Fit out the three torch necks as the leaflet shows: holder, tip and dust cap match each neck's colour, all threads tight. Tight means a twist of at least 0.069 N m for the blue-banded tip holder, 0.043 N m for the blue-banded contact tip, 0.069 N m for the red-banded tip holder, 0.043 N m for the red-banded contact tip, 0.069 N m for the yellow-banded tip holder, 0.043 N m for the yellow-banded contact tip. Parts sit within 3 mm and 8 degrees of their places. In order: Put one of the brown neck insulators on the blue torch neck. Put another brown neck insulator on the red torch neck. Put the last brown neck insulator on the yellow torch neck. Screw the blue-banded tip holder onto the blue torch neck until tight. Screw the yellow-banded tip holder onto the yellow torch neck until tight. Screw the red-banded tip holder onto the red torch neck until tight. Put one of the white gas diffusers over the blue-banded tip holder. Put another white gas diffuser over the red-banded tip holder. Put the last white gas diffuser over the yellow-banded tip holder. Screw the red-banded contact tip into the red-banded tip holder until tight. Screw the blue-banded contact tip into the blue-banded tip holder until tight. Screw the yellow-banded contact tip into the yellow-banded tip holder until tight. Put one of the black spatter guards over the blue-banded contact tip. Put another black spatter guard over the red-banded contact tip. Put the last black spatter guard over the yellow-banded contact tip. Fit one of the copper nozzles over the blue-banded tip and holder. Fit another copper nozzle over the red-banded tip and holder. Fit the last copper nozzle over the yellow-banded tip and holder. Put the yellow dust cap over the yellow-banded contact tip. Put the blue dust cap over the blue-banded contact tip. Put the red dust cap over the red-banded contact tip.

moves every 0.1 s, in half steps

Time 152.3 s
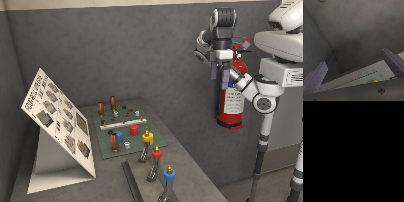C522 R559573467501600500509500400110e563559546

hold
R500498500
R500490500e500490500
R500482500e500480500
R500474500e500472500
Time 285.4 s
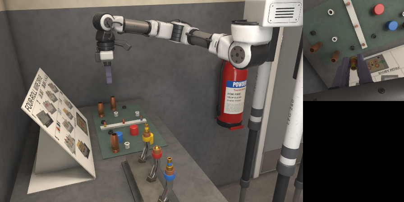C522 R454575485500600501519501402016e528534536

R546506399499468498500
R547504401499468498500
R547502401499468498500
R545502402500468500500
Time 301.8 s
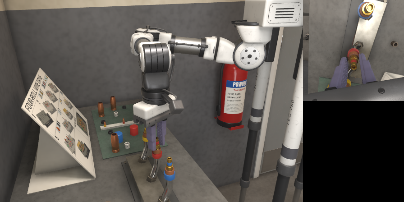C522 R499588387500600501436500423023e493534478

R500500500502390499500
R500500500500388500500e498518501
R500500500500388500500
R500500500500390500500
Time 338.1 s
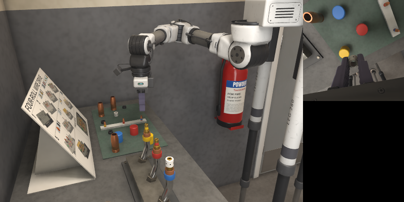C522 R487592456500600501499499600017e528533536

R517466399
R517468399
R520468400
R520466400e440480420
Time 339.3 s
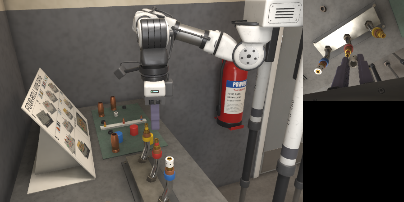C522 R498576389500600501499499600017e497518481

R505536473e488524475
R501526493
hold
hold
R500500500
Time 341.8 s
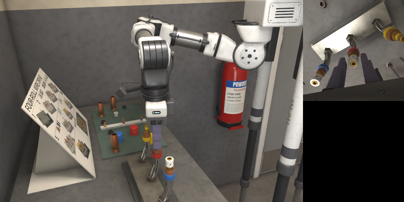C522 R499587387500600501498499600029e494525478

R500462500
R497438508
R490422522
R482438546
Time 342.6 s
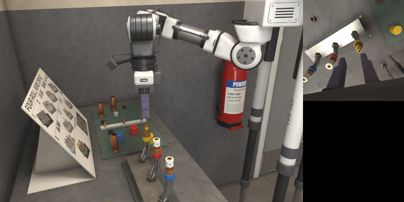C522 R492573405501600500498500600029e501521498

R463532597
R463534597
R462534597
R462534597
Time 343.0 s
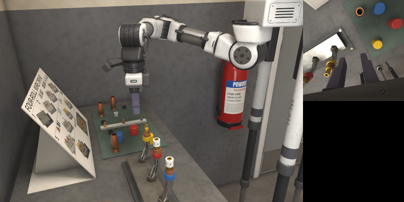C522 R484580426501600500498500600029e510527516

R463534597
R463534597
R462532597
R462534597e544528548
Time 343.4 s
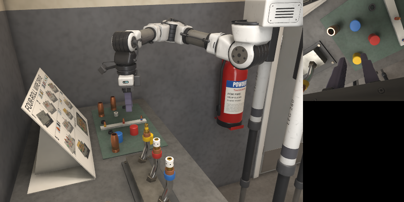C522 R474589450501600500498500600029e520532529

R463534597e541530541
R462534597
R462534597
R463534597
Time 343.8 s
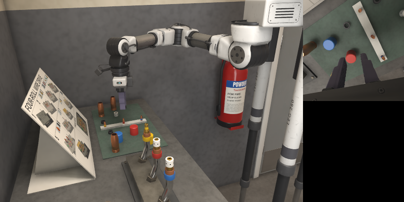C522 R466596472501600500498500600029e529538537

R463534597
R461534596
R462536595
R465540591
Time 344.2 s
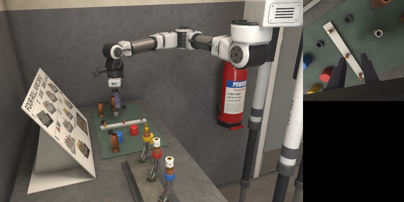C522 R458604493501600500498500600029e535542541

R467546586
R473548565
R485546540
R492534517
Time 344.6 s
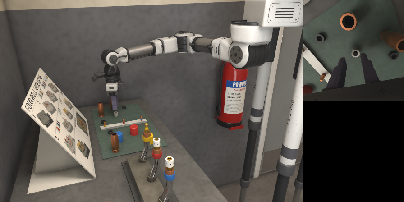C522 R453614507501600500498500600029e536547542

R496516506
hold
hold
R502510499
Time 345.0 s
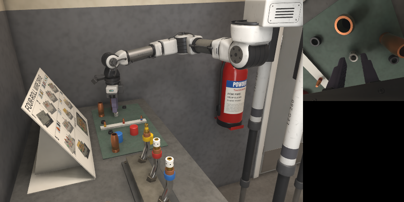C522 R452616508501600500498500600029e536548542

R502518499
R502522499
R499522498
R500520500
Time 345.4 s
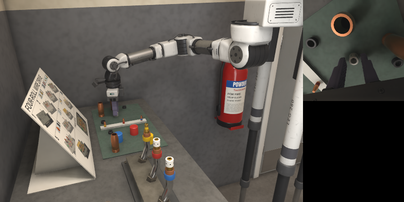C522 R453620508501600500498500600029e536550542

R500514500
hold
hold
R500500500500500500492
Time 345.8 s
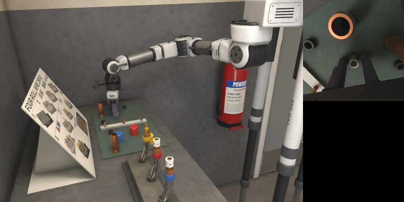C522 R453622508501600500498500600029e536551542

hold
hold
R500500500500500500492
hold
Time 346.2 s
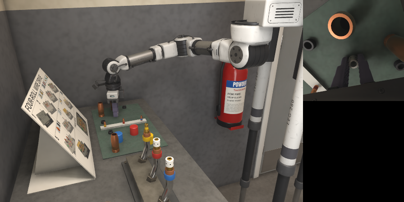C522 R453622508501600500498500600018e536551542

hold
hold
R500500500500500500492
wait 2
R501476497
R505450491
R512434470e501472502
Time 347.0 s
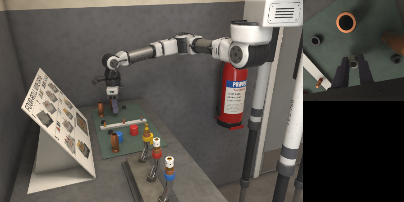C522 R453615506501600500498500600018e536548542

R521432446e498472501
R528440427
R534450416
R536458411
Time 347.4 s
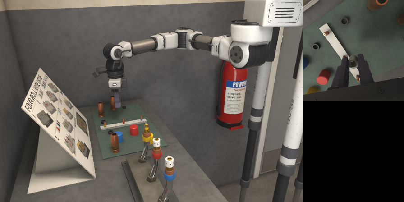C522 R459604492500600500498500600018e535542541

R536464411
R537466408
R537466408
R537468408
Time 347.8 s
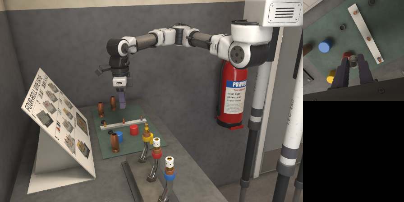C522 R467596472501600501498499600018e529537537

R536466411
R537468410e462484467
R537468408e457486460
R537468408500500500500
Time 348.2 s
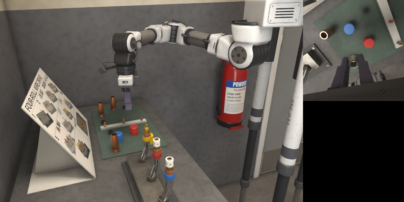C522 R475588450501600501498499600018e521533530

R535466409
R537468410
R537468410
R537468408
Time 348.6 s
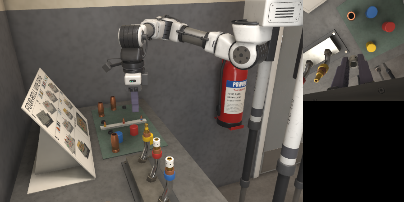C522 R482582432500600501498499600018e511527518

R535470409
R536480411
R533492419
R523508441
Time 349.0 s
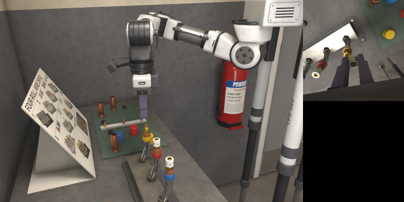C522 R490577413500600501498499600018e503522503

R512522468
R505518487
hold
hold
hold
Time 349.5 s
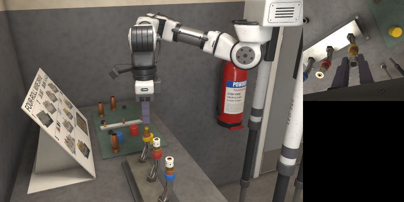C522 R492580409500600501498499600018e501523499

R500504500e498510501
R498508501
R498510501
R500512500
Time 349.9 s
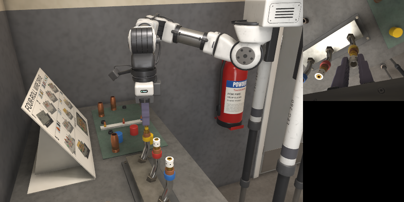C522 R491582409500600501498499600018e501525499

R503516501
R500520500
R500520500
R500516500
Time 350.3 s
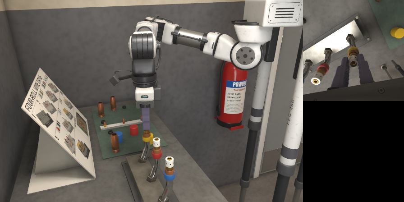C522 R492586409500600501498499600018e500527499

R500508500
hold
hold
R500500500500500500511
hold
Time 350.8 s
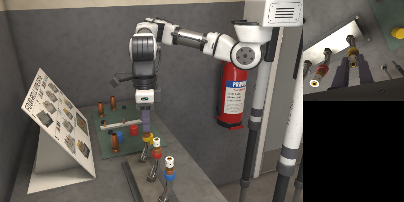C522 R491587409500600501498499600018e500527499

hold
hold
hold
hold
R500486500
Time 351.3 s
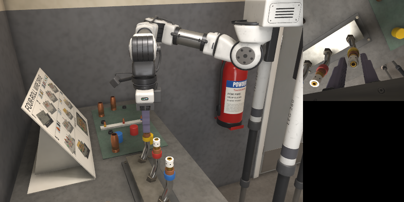C522 R492587409500600501498499600029e500527499

R500462500
R497438508500494500491
R490424522500484500500
R482444546500470500500
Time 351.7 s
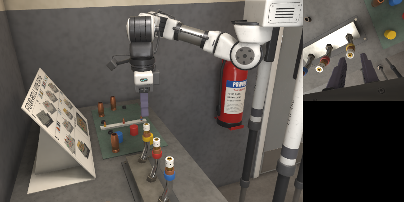C522 R491575411500600501493499600029e502522501

R473490574500456500500
R466528593502446499500e530546574
R464542598502444499500e535554574
R465546596500444500500e540554572
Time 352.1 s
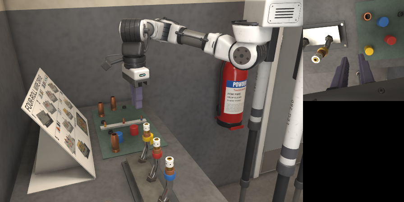C522 R483579432501600501452500588020e509529516

R466546593500444500500
R466548593500444500500
R466548593500446500500
R466548593500446500500
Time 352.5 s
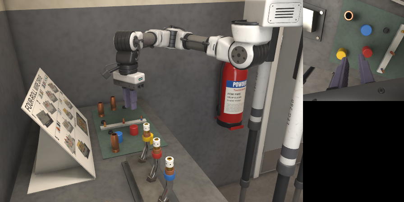C522 R476589452501600500421501561020e519539529

R464548594501444502500
R464548594503444501500
R466550593502444499500
R468554588500444500500
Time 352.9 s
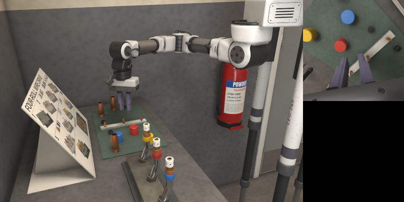C522 R468600473501600500403501524020e529546538

R471558580500444500500e535532523
R478556561500450500500e525530515
R486550537501460502500e514526507
R492534517501476502500
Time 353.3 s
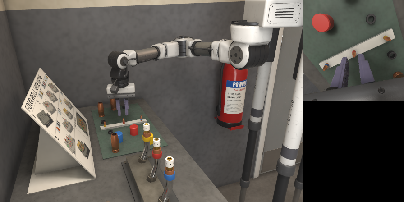C522 R465610484501600500400501493020e535552541

R497516504500490500500
R500504500
hold
hold
R502510499
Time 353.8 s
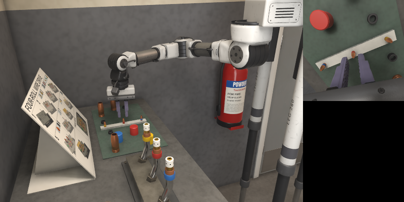C522 R464612484501600500401501488020e535553541

R502522499
R502530499
R499528498
R499520498
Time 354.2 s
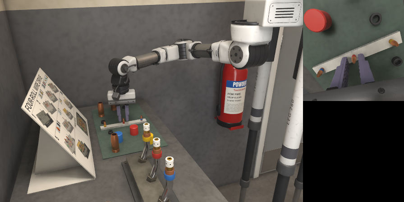C522 R464618484501600500401501489020e535556541

R500514500
R500508500
hold
R500500500
R500500500500500500492
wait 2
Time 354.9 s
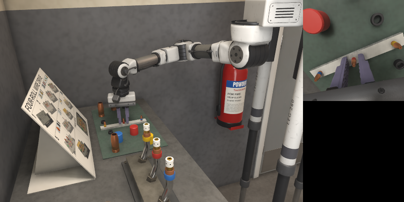C522 R464620484501600500401501489020e535556540

hold
hold
R500500500500500500495
hold
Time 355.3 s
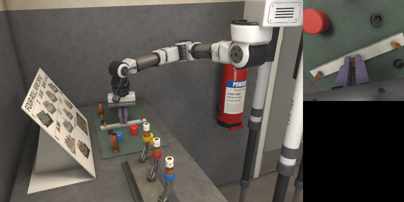C522 R464620484501600500401501489009e535556540

hold
R500500500500500500497
R498500501500500500497
R498500501500500500497
R500500500500500500497
hold
R500496500
R502476499
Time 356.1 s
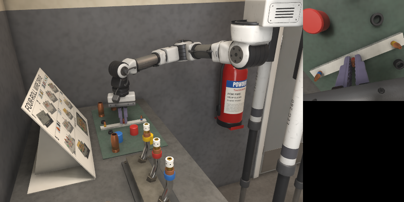C522 R464620484501600500401501489008e535556540

R503454492500498500500
R511436471500490500500
R519430447500480500500
R526436428500468500500
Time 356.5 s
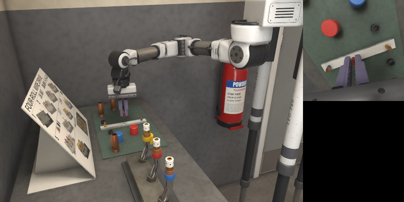C522 R467607478501600500402501481008e533550540

R530448418500460500500e465480477
R532456412500456500500
R533460410500456500500
R533462410499456498500
